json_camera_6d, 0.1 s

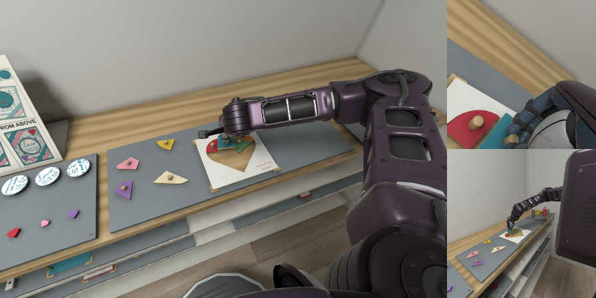R 5 -31 621, -1 60 80, -13 -79 60, 4, tips 13 30 104, 20 48 105, 5 45 105, -8 35 48, -18 34 44. Base. Head -22 52. Camera 525, 0 -61 -79
{"arm": {"position": [0.005, -0.031, 0.621], "rotation": [-0.991, 0.099, -0.086, -0.131, -0.793, 0.596], "gripper": 0.004, "thumb": [0.013, 0.030, 0.104], "index": [0.020, 0.048, 0.105], "middle": [0.005, 0.045, 0.105], "ring": [-0.008, 0.035, 0.048], "little": [-0.018, 0.034, 0.044]}, "base": [0.000, 0.000, 0.000], "head": [-0.383, 0.908]}

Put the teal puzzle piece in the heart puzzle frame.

{"arm": {"position": [0.006, -0.028, 0.625], "rotation": [-0.991, 0.102, -0.082, -0.131, -0.792, 0.596], "gripper": 0.000, "thumb": [0.014, 0.036, 0.102], "index": [0.019, 0.043, 0.104], "middle": [0.005, 0.042, 0.104], "ring": [-0.008, 0.035, 0.049], "little": [-0.018, 0.034, 0.044]}, "base": [0.000, 0.000, 0.000], "head": [-0.382, 0.908]}
